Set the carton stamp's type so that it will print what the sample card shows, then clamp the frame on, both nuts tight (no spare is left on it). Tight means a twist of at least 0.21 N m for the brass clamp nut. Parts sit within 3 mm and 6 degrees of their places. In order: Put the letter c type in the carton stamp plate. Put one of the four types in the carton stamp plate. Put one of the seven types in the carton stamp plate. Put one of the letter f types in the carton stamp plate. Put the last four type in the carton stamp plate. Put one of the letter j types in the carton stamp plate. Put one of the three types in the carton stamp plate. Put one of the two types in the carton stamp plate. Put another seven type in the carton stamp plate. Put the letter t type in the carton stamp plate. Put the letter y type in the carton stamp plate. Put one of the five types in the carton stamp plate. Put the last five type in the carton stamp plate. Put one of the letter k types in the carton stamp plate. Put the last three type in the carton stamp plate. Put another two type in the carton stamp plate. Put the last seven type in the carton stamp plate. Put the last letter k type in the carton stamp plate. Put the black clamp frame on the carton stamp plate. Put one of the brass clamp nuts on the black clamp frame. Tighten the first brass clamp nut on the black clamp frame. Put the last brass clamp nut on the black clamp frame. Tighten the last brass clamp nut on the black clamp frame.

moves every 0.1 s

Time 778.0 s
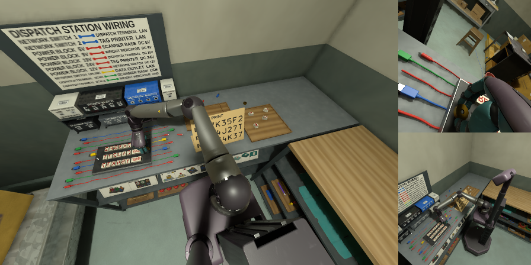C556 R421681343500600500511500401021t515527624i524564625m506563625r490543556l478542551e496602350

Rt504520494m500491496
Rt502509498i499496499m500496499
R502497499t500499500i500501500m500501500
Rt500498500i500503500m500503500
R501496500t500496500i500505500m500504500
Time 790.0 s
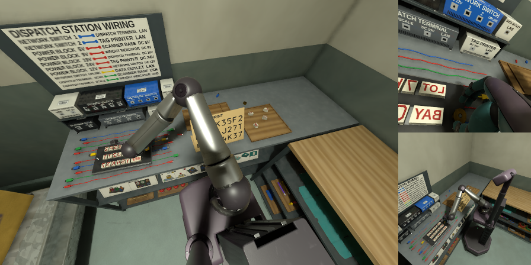C556 R421677344483598501508500600034t515522624i523571625m506571625r490540566l479539560e494571338

R501499498501420498500
R501499498502422498500
R501499499502431498500
R502499499502441499500
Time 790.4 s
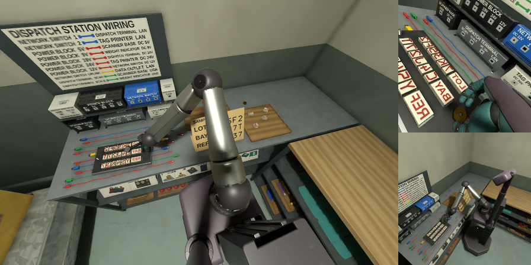C556 R420678343489599491439500580034t515522624i523571625m506571625r490540566l479539560e509565339

R501499500502450500500
R498497501502451501500e462470461
R498496501503444501500
R499495500505435501500e454492471
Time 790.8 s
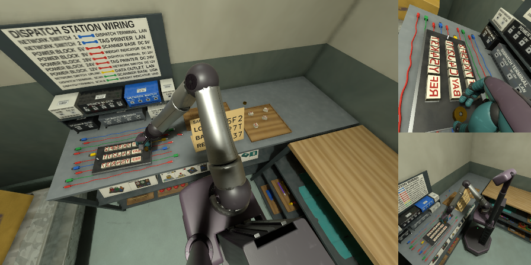C556 R420678343496599490404499527034t515522624i523571625m506571625r490540566l479539560e502557331

R502497499506428500500
R504500498506424500500
R505504498506422501500
R505508499506424502500
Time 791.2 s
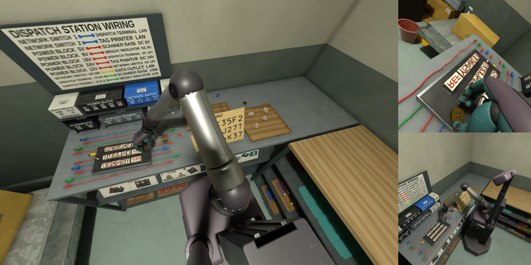C556 R420677343501600495408499461034t515522624i523571625m506571625r490540566l479539560e492561329

R504510499504433503500e474538513
R503509500502447502500
R502506499500466501500
hold
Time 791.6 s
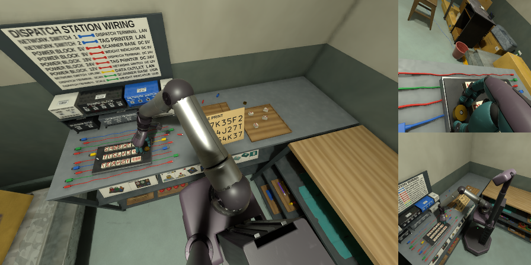C556 R421680343500600501453501412034t515522624i523571625m506571625r490540566l479539560e485571332

R501501499
hold
hold
hold
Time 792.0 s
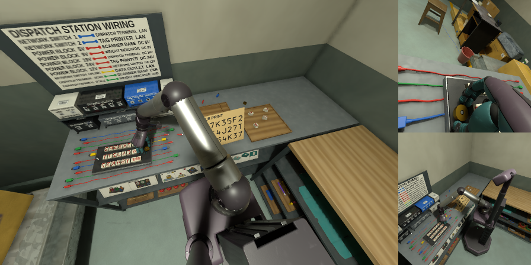C556 R421681343500600500463500407034t515522624i523571625m506571625r490540566l479539560e484572332

hold
Rt500502500i501498500m500498500
R501500500t500505500i501495500m500496500
Ri500495500m500496500
Rt500505500i500495500m500496500
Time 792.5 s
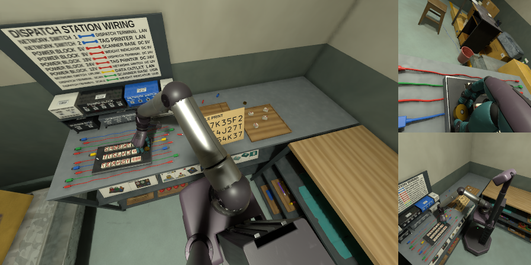C556 R421681343500600500463500407027t515525624i524566625m506567625r490540566l479539560e484572332

R501500500t500499500i500496500m500496500
Rt500501500i500499500m500498500
Rt500509498i499496499m500498499r500501499l500500499
R501500500500502500500t501519495i498492497m500495497r500500497l500500497
R501500499500513500500t502524492i498489496m500491496l501500497
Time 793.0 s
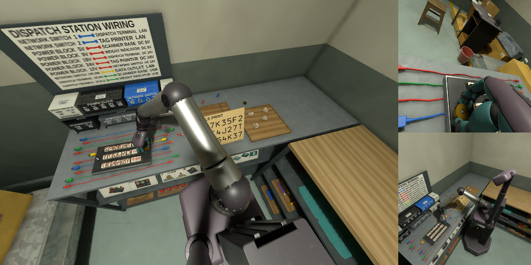C556 R421681343500600500462500408022t515527624i524564625m506564624r490540564l479539558e484573333

R500499499500528501500t502522493r500500497
R500499498500547501500t502522493i498488496m500491497r500500497l501501497
R499499498500563501500r500500497e526467492
R500499499500574501500t502520494i499490497m500493498r500500497l500500498
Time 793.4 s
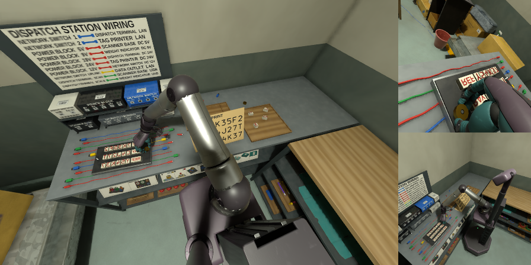C556 R420681343500600500430500429022t515527624i524563625m506563624r490540561l479540555e489567332

R500499500500578501500t503523493i499490497r500500497l500500498
R501499500500576500500l500500498
R502500500500572499500r500501498l500501498
R503500499500571499500i498492498e533511524
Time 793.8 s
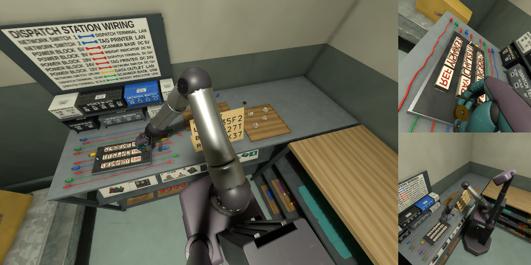C556 R420682343500600500400499509021t514525624i524562625m506562624r491540558l479540552e498560331

R502499499500574499500
R502499500500577500500t504525492r499501499l500501499
R501499500501580501500e471518501
R501499499501581501500
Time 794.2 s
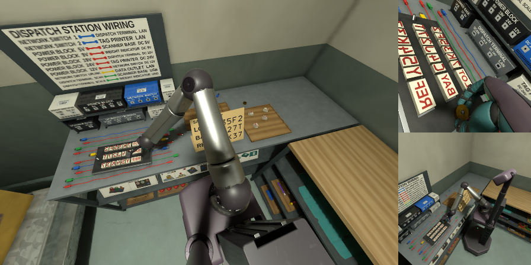C556 R420682344500600499437501578021t513526624i524562625m506563624r490541557l478541551e500564336

R501499499501582501500t505524493i498491497m499493497r500502499
R501499499501582500500
R501500498501582499500
R502500498501582499500
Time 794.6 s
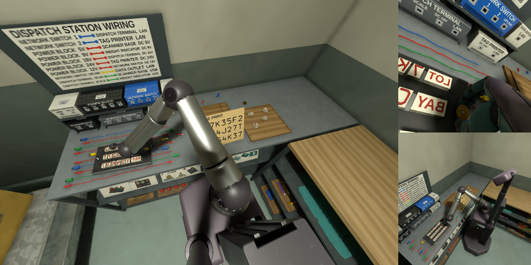C556 R421682344499600500518501598021t513527624i524562625m505563624r490543556l478541551e485570333

R502500498501582499500t507524492
R502500498500582499500
R502500498500581499500
R501500498500581500500
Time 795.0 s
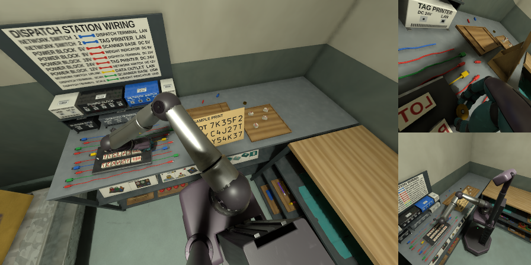C556 R421682343499600501586500551021t516527624i524564625m505563624r490543556l478541551e474581331

R501500499500581500500i498489496
R501500499499582500500
R501500499499582500500t503522493i498488496e509537520
R501500499499582500500
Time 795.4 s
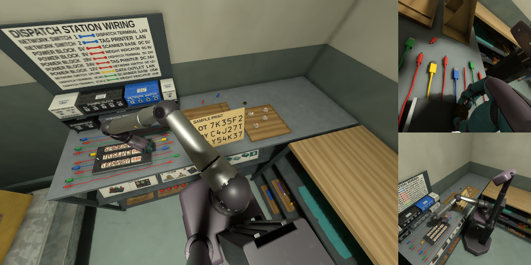C556 R421682343499600501595501468021t517528624i524564625m505563624r490543556l478541551e473592333

R501500499499582500500
R502500499499582500500e547521538
R502500499499582500500e565524544
R502500499499583501500e579529547
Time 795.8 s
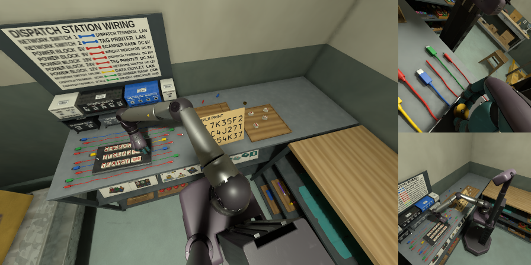C556 R421682343500600502548501413021t516527624i524563625m505563624r490543556l478541551e484599343

R501500500499583501500t502523493m501494498e586521540
R501499500499583502500
R501499500499583502500e583499522
R501499499499577502500
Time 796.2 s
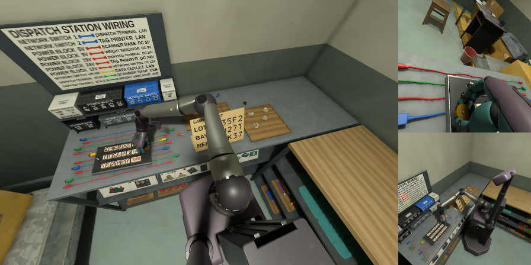C556 R421682343501600502456502410021t514527624i524563625m506564624r490543556l478541551e509602354

R500499499498567502500
R501499499498549503500
R501499499499530502500t506523493m499492497
hold
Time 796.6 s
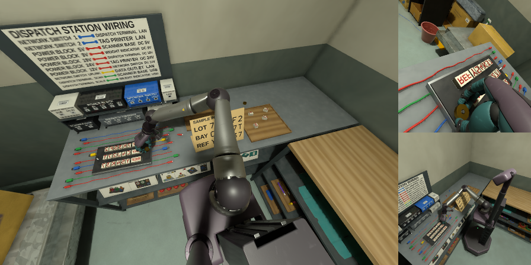C556 R421682343500600500419501442021t514528624i524563625m506564625r490543556l478541551e522595354

hold
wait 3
Rt503512497i499494499m500496499
R500498499t500499500i500499500m500499500
R500497499t500498500i500502500m500502500
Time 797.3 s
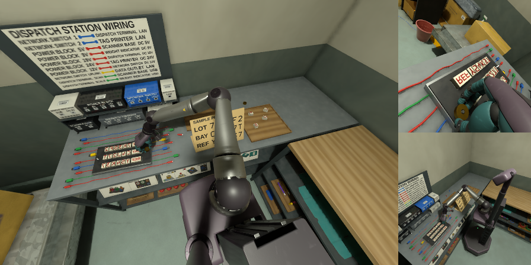C556 R421682343500600500416500446023t514527624i524564626m505565625r490543556l478541551e523594354

R500496499500498500500t500496500i500504500m500504500
R501494500500488500500t501496500i500507500m500507500r500499502l500499501
R501492500500474500500m501505500r500497503l501497503
R501489500500456500500t501499500r500498506l500498505
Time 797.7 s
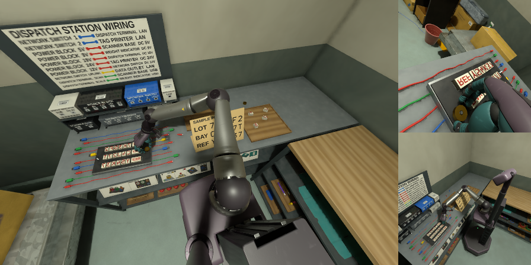C556 R421680343500600500425500434034t515522624i524571625m506571625r490541558l479539553e522596355

R501488500500441500500r500499504
R501490499500431500500l500500502
R501494499500426500500i499500500r500500502l501500502
R501497499499424500500
